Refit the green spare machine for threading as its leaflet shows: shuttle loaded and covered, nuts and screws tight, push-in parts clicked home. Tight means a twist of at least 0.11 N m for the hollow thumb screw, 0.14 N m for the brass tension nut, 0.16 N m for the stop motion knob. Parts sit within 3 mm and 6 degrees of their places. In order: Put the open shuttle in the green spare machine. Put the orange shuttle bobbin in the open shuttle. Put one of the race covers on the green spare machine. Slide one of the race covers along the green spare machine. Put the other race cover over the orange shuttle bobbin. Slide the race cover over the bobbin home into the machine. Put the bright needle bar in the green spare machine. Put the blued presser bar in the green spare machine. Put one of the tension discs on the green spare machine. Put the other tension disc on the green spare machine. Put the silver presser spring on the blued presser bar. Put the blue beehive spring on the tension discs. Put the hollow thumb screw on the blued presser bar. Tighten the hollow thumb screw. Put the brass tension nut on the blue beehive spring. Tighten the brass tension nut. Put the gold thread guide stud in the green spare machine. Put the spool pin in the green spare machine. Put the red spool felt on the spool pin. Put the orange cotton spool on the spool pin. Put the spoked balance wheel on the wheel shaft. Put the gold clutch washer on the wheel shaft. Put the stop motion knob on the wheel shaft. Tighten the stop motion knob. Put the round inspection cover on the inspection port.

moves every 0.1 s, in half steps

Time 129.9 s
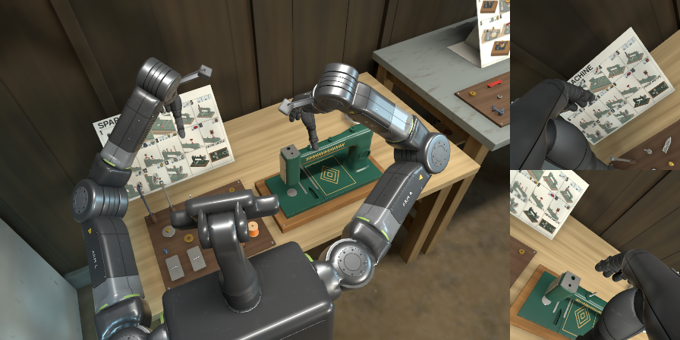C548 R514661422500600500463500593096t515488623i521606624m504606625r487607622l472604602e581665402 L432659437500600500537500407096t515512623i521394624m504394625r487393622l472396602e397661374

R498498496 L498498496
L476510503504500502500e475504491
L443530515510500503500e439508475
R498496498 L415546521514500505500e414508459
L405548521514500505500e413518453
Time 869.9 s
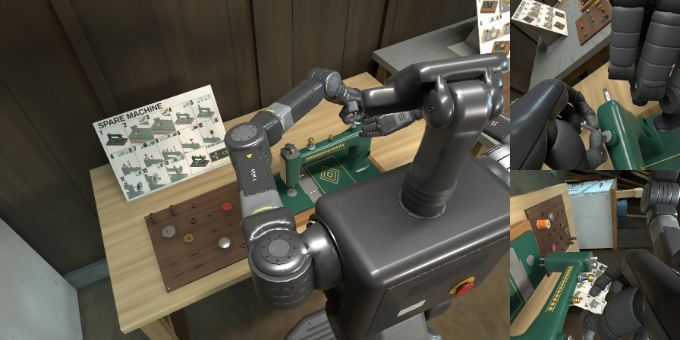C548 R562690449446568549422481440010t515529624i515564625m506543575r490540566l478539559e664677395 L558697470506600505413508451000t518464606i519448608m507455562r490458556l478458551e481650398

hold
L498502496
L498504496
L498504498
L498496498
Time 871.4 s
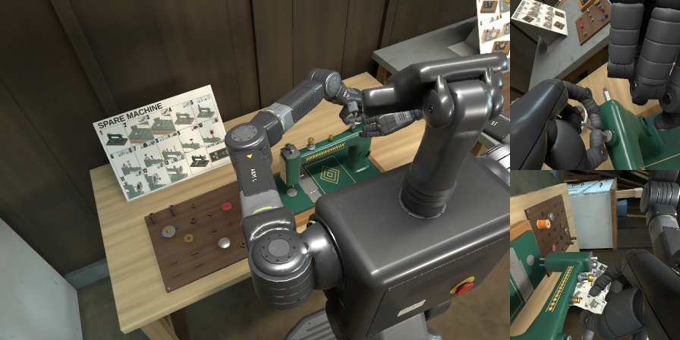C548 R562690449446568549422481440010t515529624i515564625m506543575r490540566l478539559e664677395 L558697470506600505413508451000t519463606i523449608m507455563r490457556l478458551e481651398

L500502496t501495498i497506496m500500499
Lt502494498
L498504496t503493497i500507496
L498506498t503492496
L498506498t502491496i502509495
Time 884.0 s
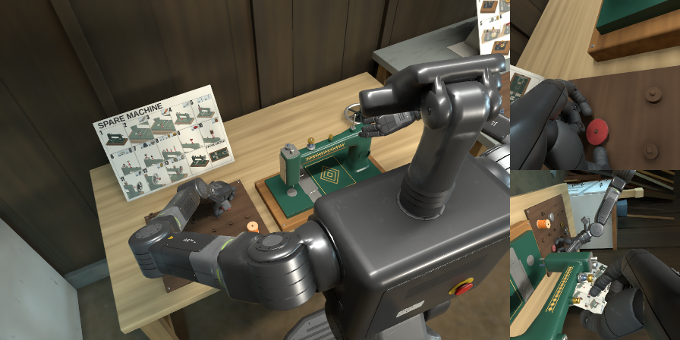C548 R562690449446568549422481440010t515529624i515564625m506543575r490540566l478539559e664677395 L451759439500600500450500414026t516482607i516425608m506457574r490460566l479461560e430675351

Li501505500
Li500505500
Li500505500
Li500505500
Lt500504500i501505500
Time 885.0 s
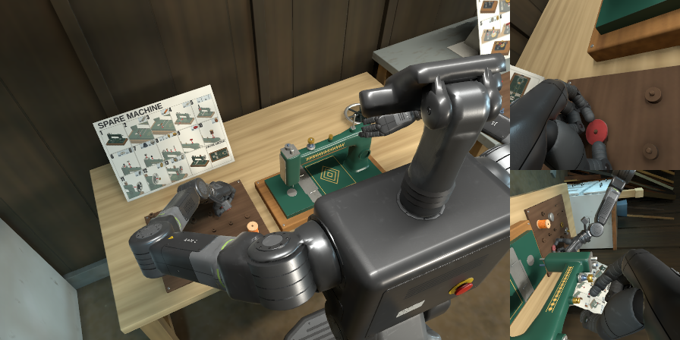C548 R562690449446568549422481440010t515529624i515564625m506543575r490540566l478539559e664677395 L451759439500600500450500413015t517476607i517435608m506456572r490460564l479461558e430675351

Lm500500497r500500497l501500497
Lm500500497r500500497
Lt500497498m500500497l501499498
Lm500500497r500500497l500500498
hold
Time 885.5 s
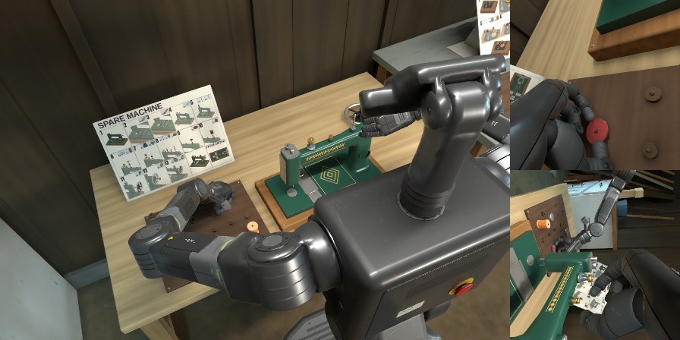C548 R562690449446568549422482440010t515529624i515564625m506543575r490540566l478539559e664677395 L451759439500600500450500413015t517475607i518434608m506456567r490460560l479460554e430675351

Lm500500497r500499498l500499498
hold
hold
L500496498m500499499r500499499l500499499
L500494498
L500490500
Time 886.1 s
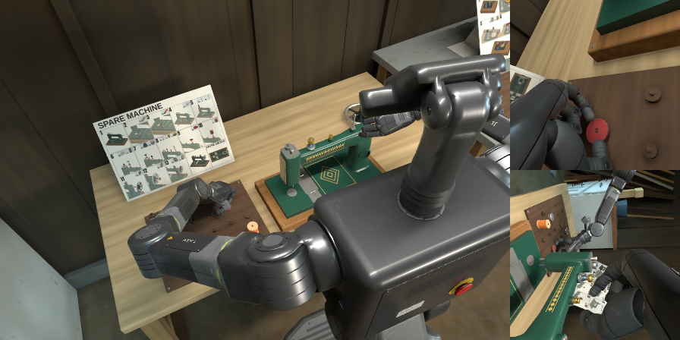C548 R562690449446568549422481440010t515529624i515564625m506543575r490540566l478539559e664677395 L451759439501600500450500413015t517475607i518434609m506456564r490458558l478459552e430674350

L500488500
L500484500
L500480498
L500478500
L500480498
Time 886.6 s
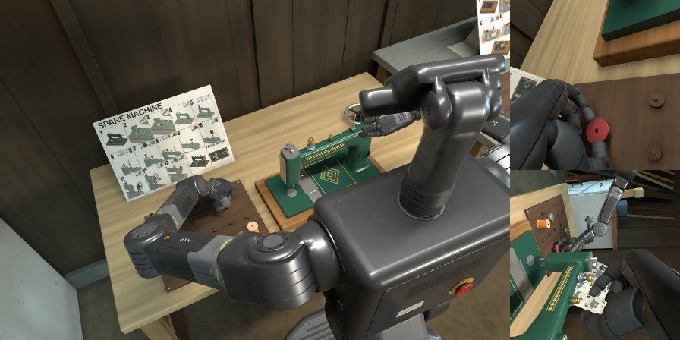C548 R562690449446568549422481440010t515529624i515564625m506543575r490540566l478539559e664677395 L451755439500600500450501414015t517475607i518434609m506455564r490458558l478458552e429672350

L500486498
hold
hold
hold
L500480500
L502462500
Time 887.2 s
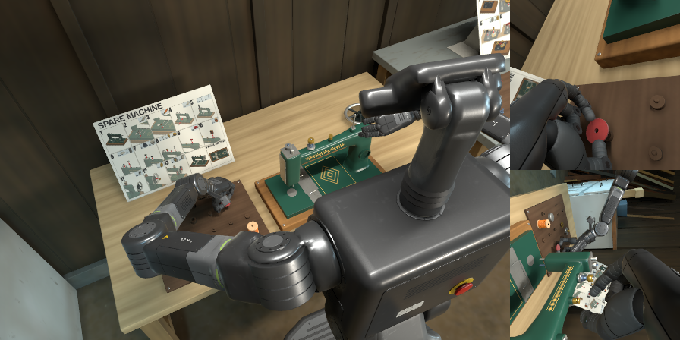C548 R562690449446568549422481440010t515529624i515564625m506543575r490540566l478539559e664677395 L451753439500600500450500413015t517475607i518434609m506455564r490458558l478458552e428671349

L500452500e486470497
L500456500e488472497
L502456500e490474497
L506454500
L514450503500502498500
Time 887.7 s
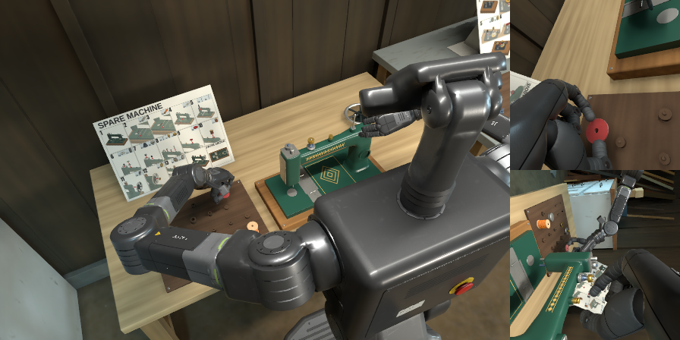C548 R562690449446568550422482440010t515529624i515564625m506543575r490540566l478539559e664676395 L452741439500600500450500413015t517475607i518434609m506455564r490458558l478458552e424664348

L523444509500504496500
L529442510500504496500
L527438513500504496500
L527440513498504496500
L527438515500504496500
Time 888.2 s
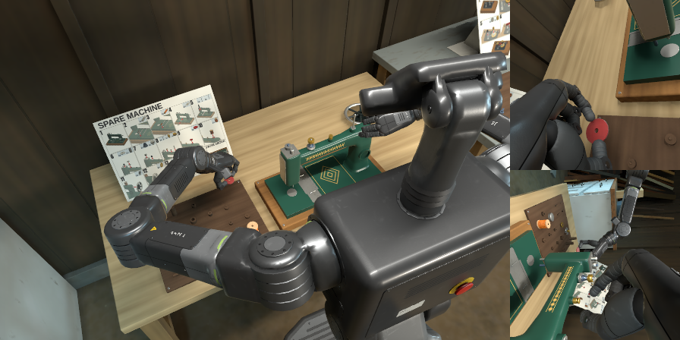C548 R562690449446568549422481440010t515529624i515564625m506543575r490540566l478539559e664676395 L457728442503600500447502415015t517475607i518434609m506455564r490458558l478458552e424659350

L527440513500504496500e499474514
L527440513500504496500
L527442513500506496500
L529442512500504496500t499498499i501505497r500499500
L527440513500504496500
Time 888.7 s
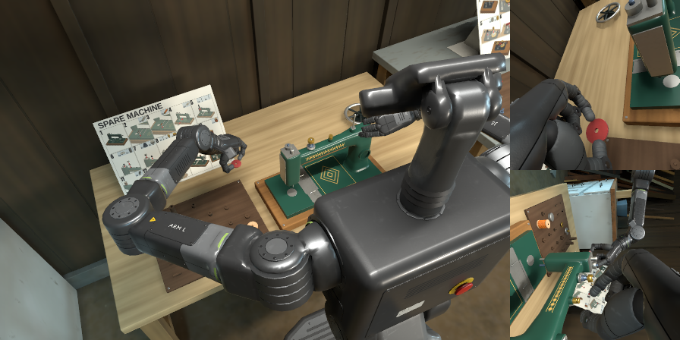C548 R562690449446568549422481440010t515529624i515564625m506543575r490540566l478539559e664677395 L465713446506600500444503417015t517475607i518434609m506455564r490458558l478458552e424653354

L529440512500504496500
L529440512500504496500
L531440512500504496500e507474522
L543450514500506496500e512476527
L557464515500508498500
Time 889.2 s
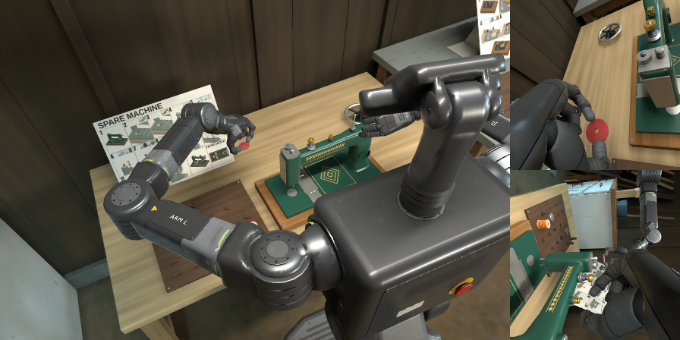C548 R562691449446568549422481440010t515529624i515564625m506543575r490540566l478539559e664677395 L474697450510599499441505420015t517475607i518434608m506455564r490458558l478458552e426648359

L565470516500510500500
L565470518500510500500
L565472518500510500500
L565474518500510500500
L565472518502510500500
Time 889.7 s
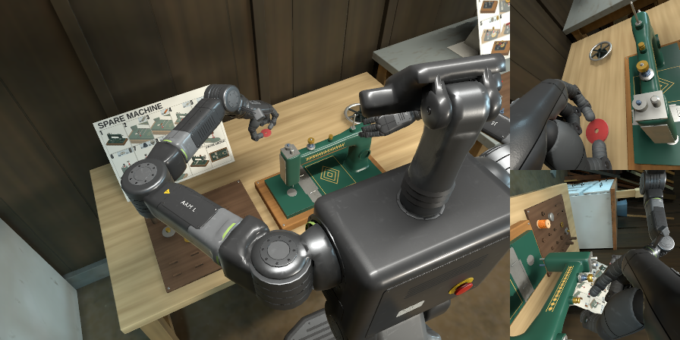C548 R562690449446568549422481440010t515529624i515564625m506543575r490540566l478539559e664677395 L489691455510599498434505425015t517475607i518434608m506455564r490458558l478458552e433645370

L565474516502510500500e534482540
L565474516500510500500
L565472516500510500500
L563472517500508500500
L565474516502508500500
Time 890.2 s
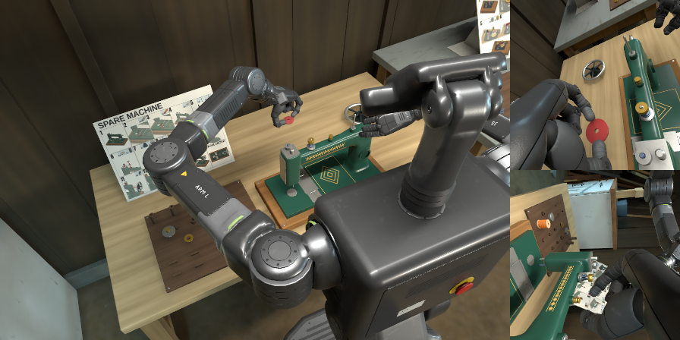C548 R562691449446568549422481440010t515529624i515564625m506543575r490540566l478539559e664676395 L508684460510599497428505431015t517475607i518434608m506455564r490458558l478458552e443642380

L567482514502510500500
L571492510502510500500
L573498510500510500500e552494535
L573500512500510500500e556494535
L575498512502510500500e558498533
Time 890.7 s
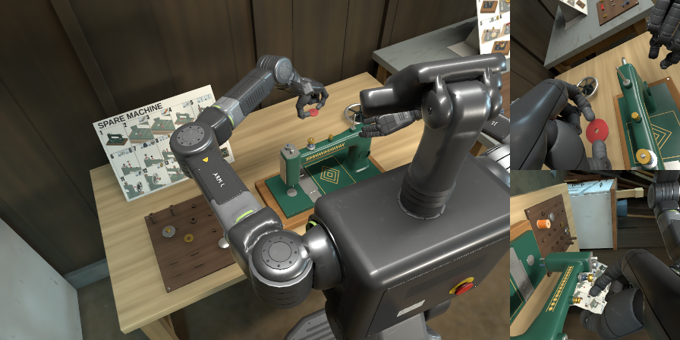C548 R562691449446568549422481440010t515529624i515564625m506543575r490540566l478539559e664677395 L525682464509600496422505437015t517475607i518434608m506455564r490458558l478458552e456640390

L577502510502510498500e562502533
L575500510502508498500
L569500508500508500500
L571500508500510500500
L569504508500510500500
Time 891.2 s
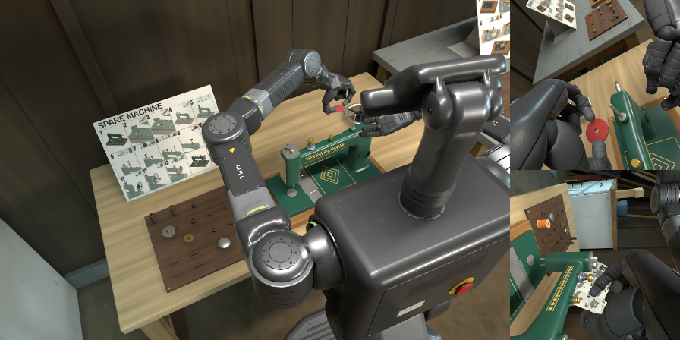C548 R562690449446568549422482440010t515529624i515564625m506543575r490540566l478539559e664677395 L544682467509599496417505444015t517475607i518434608m506455564r490458558l478458552e472641397

L554512507
L536520504
L524524501
L520522499
L514514499
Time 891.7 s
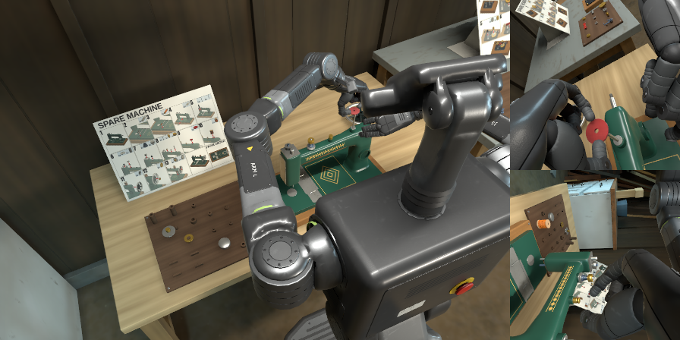C548 R562690449446568549422481440010t515529624i515564625m506543575r490540566l478539559e664677396 L557688469509599495415505447015t517475607i518434608m506455564r490458558l478458552e482644399

hold
hold
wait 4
L498496496
hold
Lt499498498i500504499
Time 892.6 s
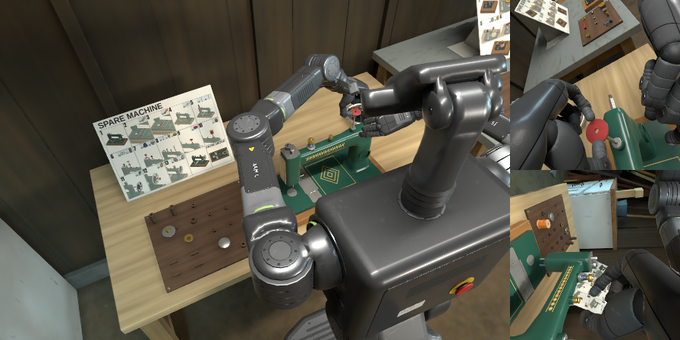C548 R562691449446568549422481440010t515529624i515564625m506543575r490540566l478539559e664677395 L557689469509599495415505447015t517475607i518434608m506455564r490458558l478458552e483644399

hold
hold
L498500496
L498502496
L498504496
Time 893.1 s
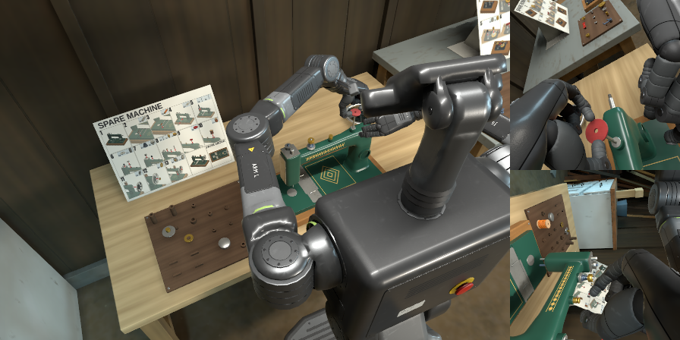C548 R562691449446568549422481440010t515529624i515564625m506543575r490540566l478539559e664677395 L557689469509599495415505447015t517475607i517433608m506455564r490458558l478458552e482645399

L498504496
L498504496
L498504498
L498504498
hold
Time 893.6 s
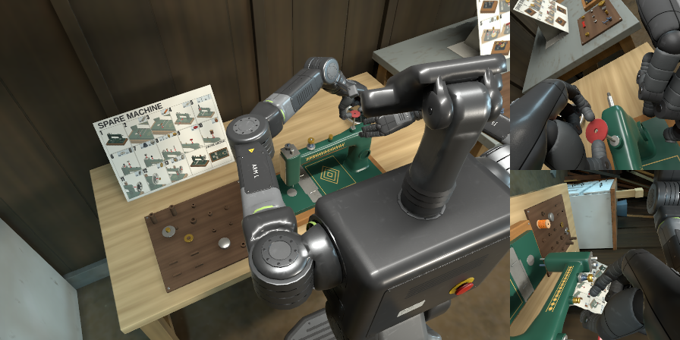C548 R562690449446568549422481440010t515529624i515564625m506543575r490540566l478539559e664677395 L557691469509599495415505447015t517475607i517433608m506455564r490458558l478458552e482646399

L498502496
L498504498
L498506498
L500504496
L500502496
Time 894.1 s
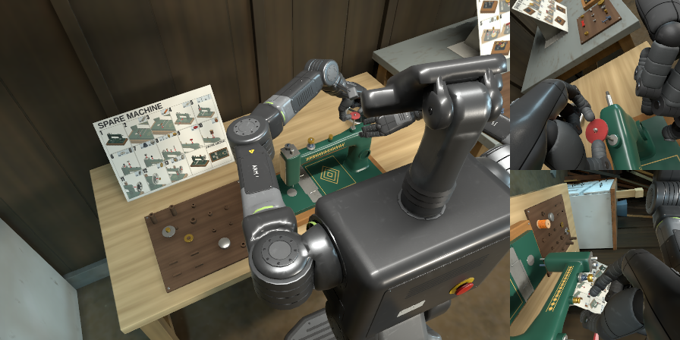C548 R562691449446568549422481440010t515529624i515564625m506543575r490540566l478539559e664677395 L557692469509599495415505447015t517475607i517433608m506455564r490458558l478458552e482646399

hold
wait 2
L498500496
L498504498
L498506498e506498502
L498508498
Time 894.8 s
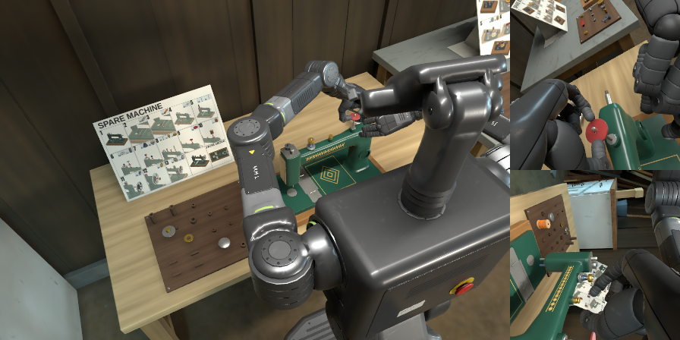C548 R562690449446568549422481440010t515529624i515564625m506543575r490540566l478539559e664677395 L557693469509599495415505447015t517475607i517433608m506455564r490458558l478458552e483647399

L498508498
L498512498
L500510500
L498510498
L498510498
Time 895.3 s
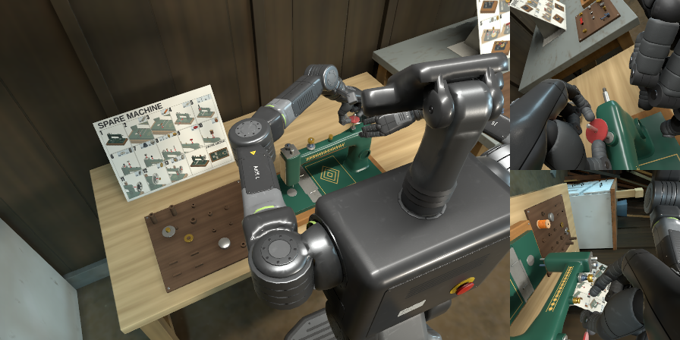C548 R562691449446568549422481440010t515529624i515564625m506543575r490540566l478539559e664677395 L557696469509599495415505447015t517475607i517433608m506455564r490458558l478458552e483648399

L498510498
L498510498
L498508498
L500510498
L500510496
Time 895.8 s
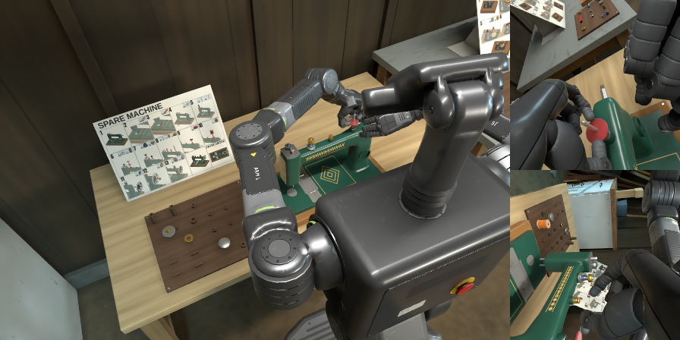C548 R562690449446568549422481440010t515529624i515564625m506543575r490540566l478539559e664677395 L557699470509599495415505447015t517475607i517434608m506455564r490458558l478458552e483650399

L500510496
L500510496i501506498
L500510496
L500510496
L500506496
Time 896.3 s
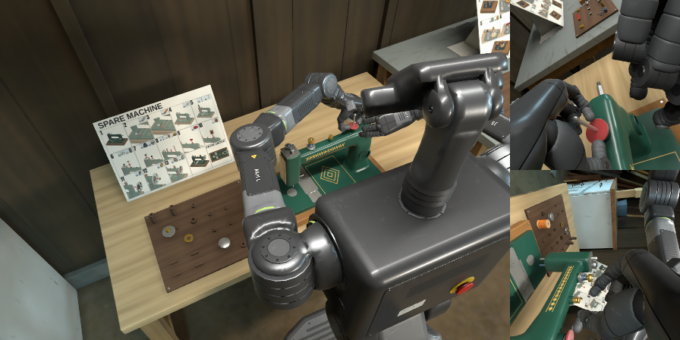C548 R562691449446568549422481440010t515529624i515564625m506543575r490540566l478539559e664677395 L557703469509599495415505447015t517475607i518434609m506455564r490458558l478458552e484652398

hold
hold
hold
Lt499499499i500503499
Lt500499500i500501500
Lt500501500i500499500
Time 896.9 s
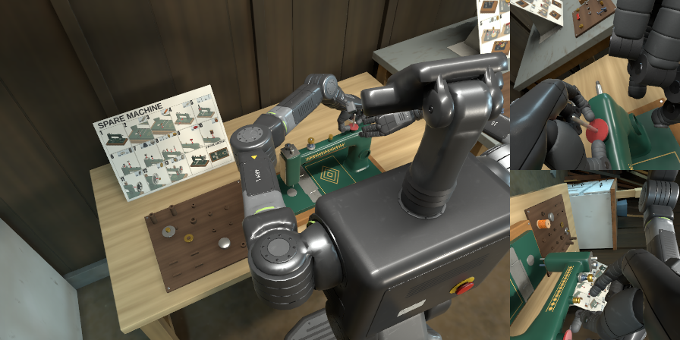C548 R562691449446568549422481440010t515529624i515564625m506543575r490540566l478539559e664677395 L557703469509599495415505447015t516475607i517433609m506455564r490458558l478458552e484652398

Lt500502500i500498500
Lt500504501i500497500
Lt499507500i499492499m500501504r500501502l500501502
Lm500500506r500502504
Lt500503499m500500506r500503504l501503504
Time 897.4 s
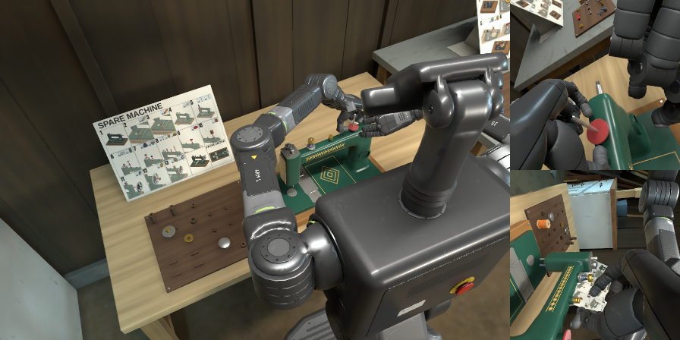C548 R562691449446568549422481440010t515529624i515564625m506543575r490540566l478539559e664677395 L557703469509599495415505447026t516482607i517426608m506456569r490459560l478459554e484652398

Lm500500506r500502504
Lr500501503l501502503
Ll500500502
Lm500500501r500500502
Lm500500501l500500501
Ll500500501
Lr500499501l500500501
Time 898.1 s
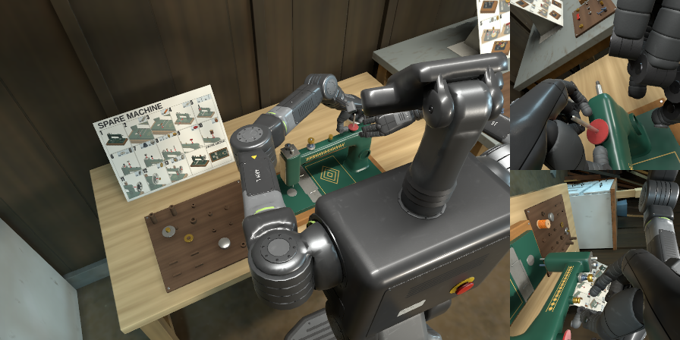C548 R562691449446568549422481440010t515529624i515564625m506543575r490540566l478539559e664677395 L557703469509599495415505447026t516482606i516425608m506456574r490461565l479462558e484652398

L498480498t499503501i499497500
L498448496l500499501
L500422496e496454506
L500414496e500448506
L483430489500498502500e480458497
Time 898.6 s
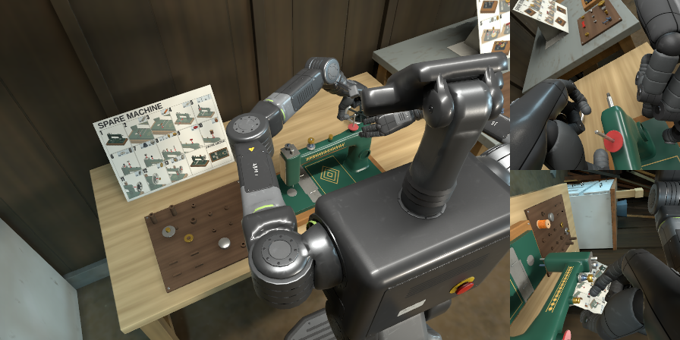C548 R562690449446568549422481440010t515529624i515564625m506543575r490540566l478539559e664676395 L557688469509600496415505447030t515485607i516422608m506456574r490460566l479461559e482645399

L455458474502494504500e443470489
L430484462502492504500e417482481
L425488456502492504500
L429486456502492506500
L432484458502490506500
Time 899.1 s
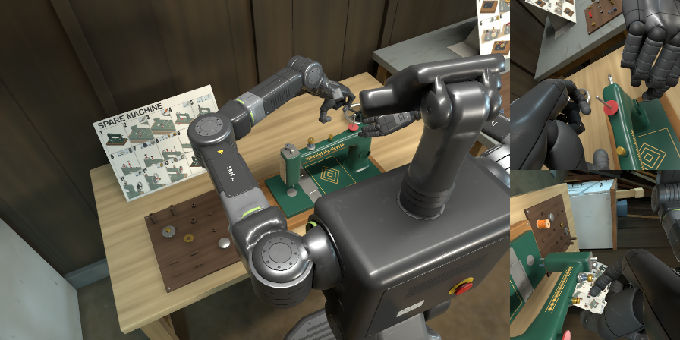C548 R562690449446568549422481440010t515529624i515564625m506543575r490540566l478539559e664677395 L542684461505600498419503442030t515485607i516422608m506456574r490460566l479461559e463639393

L432484458502490506500
L430484458500490506500e434476462
L425490452500490506500e433478456
L417504440500488504500e423490442
L410516431500486502500e416502433
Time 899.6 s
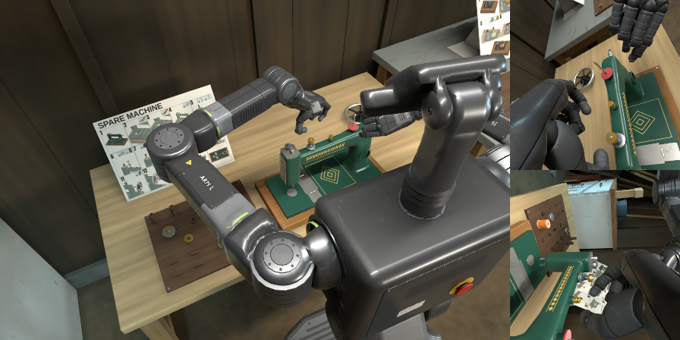C548 R562691449446568549422481440010t515529624i515564625m506543575r490540566l478539559e664677395 L521683447500600501426501433030t515485607i516422608m506456574r490460566l479461559e445634382

L408520425500486500500e418504420
L410520425498486500500e425506416
L410524425498486500500e431510410
L412524429498486500500e439508405
L412520431500486500500
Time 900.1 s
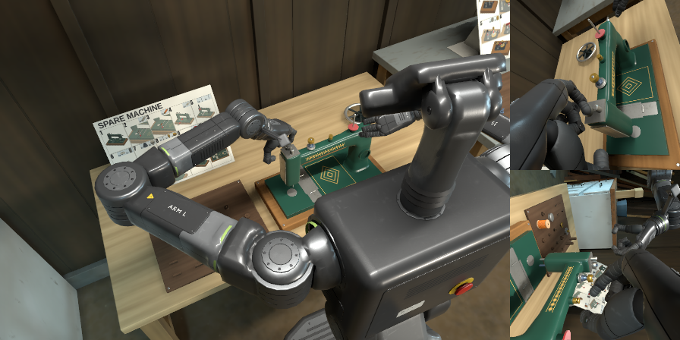C548 R562690449446568549422481440010t515529624i515564625m506543575r490540566l478539559e664677395 L497688429501600501435501424030t515485607i516422608m506456574r490460566l479461559e425636359

L421536442500488500500
L440570457498492500500
L456590470498494500500
L461594476498494500500
L461594476500494500500
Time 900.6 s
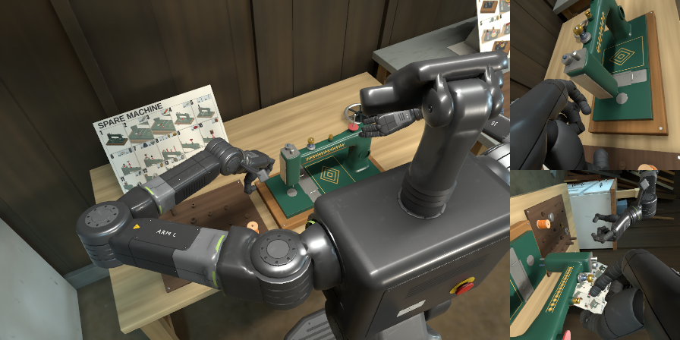C548 R562690449446568549422481440010t515529624i515564625m506543575r490540566l478539559e664676395 L484706420501600500441501419030t515485607i516422608m506456574r490460566l479461559e418644342

L463594476500494500500
L462596472500494500500e496530472
L465592474500494502500
L471592478
L485588489500498500500
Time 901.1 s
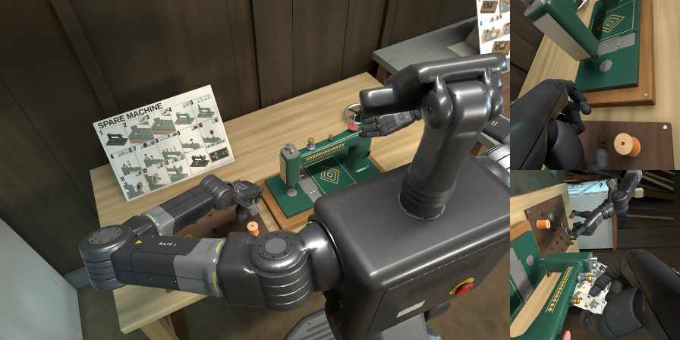C548 R562690449446568550422482440010t515529624i515564625m506543575r490540566l478539559e664676395 L475733413500600500445500417030t515485607i516422608m506456574r490460566l479461559e418653335

L494588496
L496584500
L496564498
L498532498
hold
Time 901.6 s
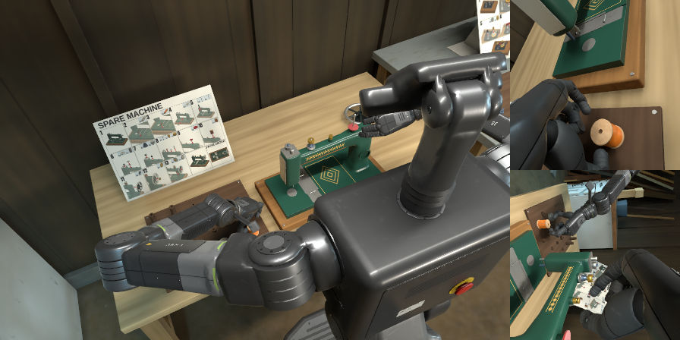C548 R562690449446568549422482440010t515529624i515564625m506543575r490540566l478539559e664676395 L474748413501600500445500417030t515485607i516422608m506456574r490460566l479461559e420662338

hold
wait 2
L500498500
L502498502
L502498504
L500500502
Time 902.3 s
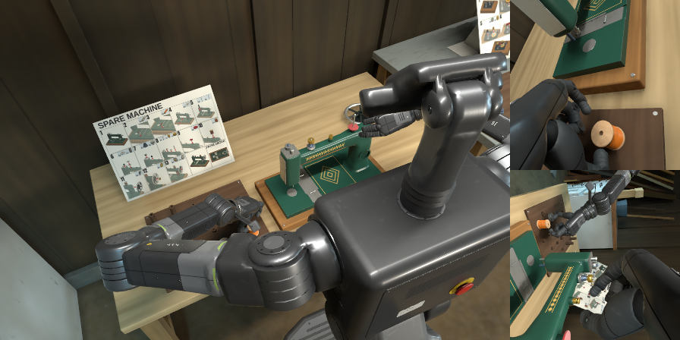C548 R562690449446568549422482440010t515529624i515564625m506543575r490540566l478539559e664676395 L474748413500600500445500417030t515485607i516422608m506456574r490460566l479461559e420662338

hold
hold
L500506500
L500514502
L500518500
L500520498
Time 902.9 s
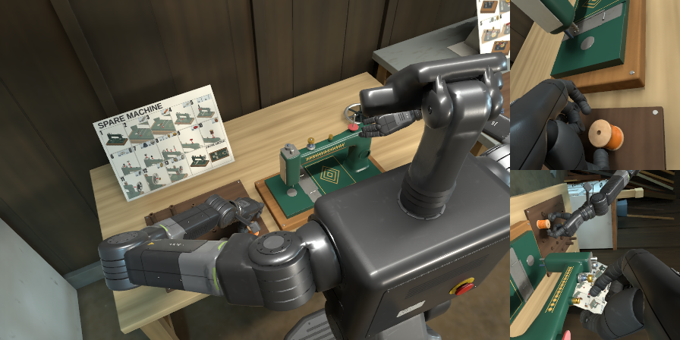C548 R562690449446568549422481440010t515529624i515564625m506543575r490540566l478539559e664676395 L474751414501600500445500417030t515485607i516422608m506456574r490460566l479461559e421663339

L500520498
L500518500e502506506
L500510500e502502506
Le500502502
L500498500
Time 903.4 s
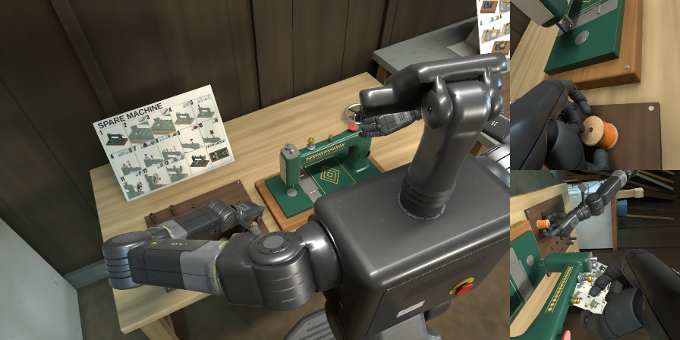C548 R562690449446568550422482440010t515529624i515564625m506543575r490540566l478539559e664676395 L474754414501600500445500417030t515485607i516422608m506456574r490460566l479461559e422665340

L500500498
Lt501498499i501502500
Lt501496499i501504500
Lt501496499i501505500
Lt500495500i500505500
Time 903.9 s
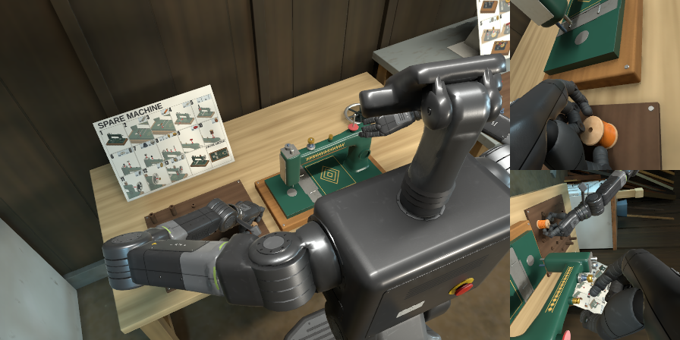C548 R562690449446568550422482440010t515529624i515564625m506543575r490540566l478539559e664677395 L474755413501600500445500417026t516482606i517425608m506456574r490460566l479461559e422665340

Lt500496500i500505500
Li500505500
Lt501498500i501505500
Li501505500
Lt501497500i501503500
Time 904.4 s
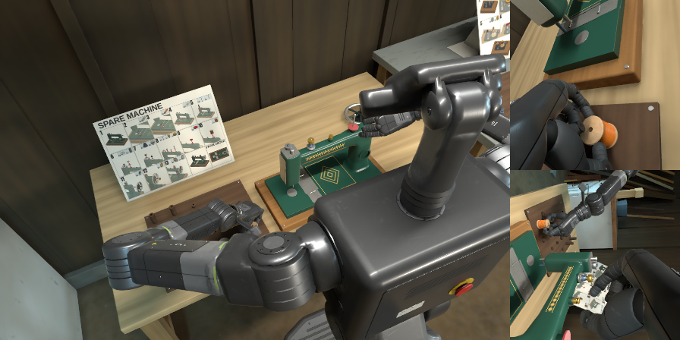C548 R562690449446568549422482440010t515529624i515564625m506543575r490540566l478539559e664677395 L474755413501600500445500417018t517478607i517432608m506456574r490460566l479461559e422665340

Lt500499499i500502499
Lt499496499i500503498m500500497r500500498l500500498
Lt500496498i501505497r500500497
Li501505498m500500497l501500497
Lt500495499i501507498m500500497r500500497
